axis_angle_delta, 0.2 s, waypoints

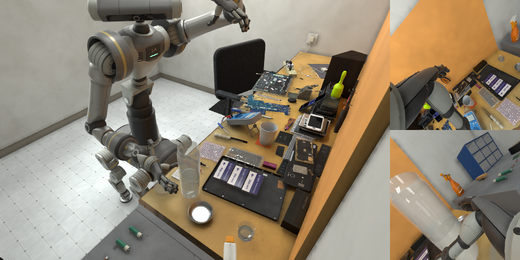R 563 -282 101, 85 52 -10, 53 -84 8, 81, tips 13 -23 97, 18 101 97, 3 102 98, -11 102 95, -23 97 79. L 537 40 536, 0 0 -100, -100 0 0, 81, tips 12 31 89, 18 -110 90, 3 -111 91, -11 -111 88, -26 -105 69. Camera 957 -699 744, -48 63 -61, 80 60 -2

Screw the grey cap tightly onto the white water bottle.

right position: -5.2 -2.6 1.2; rotation: -0.66 -0.14 0.74 15.7; thumb: 0.0 0.1 0.1; index: 0.0 0.1 -0.1; middle: 0.0 0.0 0.0; ring: 0.0 0.0 0.0; little: 0.0 0.2 -0.1
left position: 0.0 0.0 0.0; rotation: -0.27 -0.73 0.63 0.1; thumb: 0.0 0.0 0.0; index: 0.0 0.0 0.0; middle: 0.0 0.0 0.0; ring: 0.0 0.0 0.0; little: 0.0 0.0 0.1
